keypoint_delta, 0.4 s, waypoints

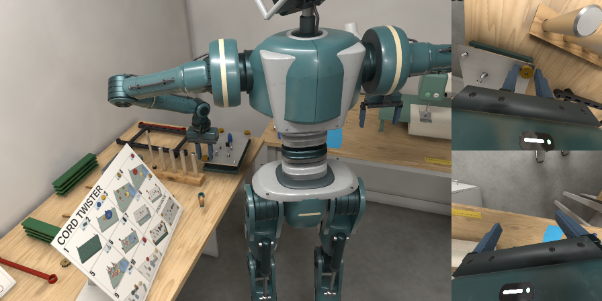R 508 703 1191, 0 100 0, -100 0 -3, 110. L -137 804 1189, 0 100 0, -98 0 22, 33. Base. Camera 869, -4 55 83, 100 7 0

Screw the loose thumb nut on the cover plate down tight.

R500500500 L500500500508500458491500542 B500500500
